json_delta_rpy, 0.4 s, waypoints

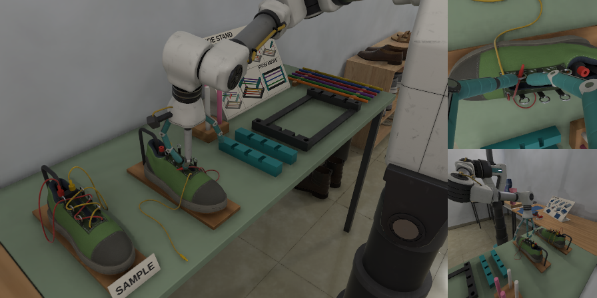R 494 -22 926, 22 -13 -97, 71 -65 26, 81, tips 0 -13 199, 12 6 199, -99 57 192. Camera -10 487 1419, 51 -67 -54, -80 -61 1

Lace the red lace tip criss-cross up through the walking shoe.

{"arm": {"position": {"x": 4.8, "y": 13.5, "z": -2.1}, "rotation": {"roll": -5.8, "pitch": 2.7, "yaw": -3.3}, "thumb": {"thumb_x": 0.0, "thumb_y": -0.1, "thumb_z": 0.0}, "index": {"index_x": 0.1, "index_y": 0.0, "index_z": 0.0}, "middle": {"middle_x": 0.1, "middle_y": 0.0, "middle_z": 0.1}}}
